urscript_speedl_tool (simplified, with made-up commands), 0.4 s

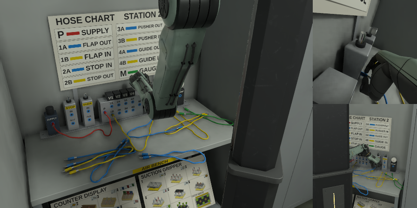R -8 695 1292, -13 96 25, 90 0 43, 5, tips 20 40 127, 24 73 131, 8 54 76, -13 51 67. Base. Camera 733, 0 46 89, 100 0 0

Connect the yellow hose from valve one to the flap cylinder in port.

speedl(in_tool([0.001, -0.001, -0.017, 0.00, 0.00, 0.00]), a=5)
rq_move(245)
set_thumb([0.002, 0.000, 0.003])
set_index([0.000, -0.003, -0.001])
set_middle([0.000, -0.003, 0.027])
set_ring([0.000, -0.008, 0.027])
set_base([0.000, 0.000, 0.000])
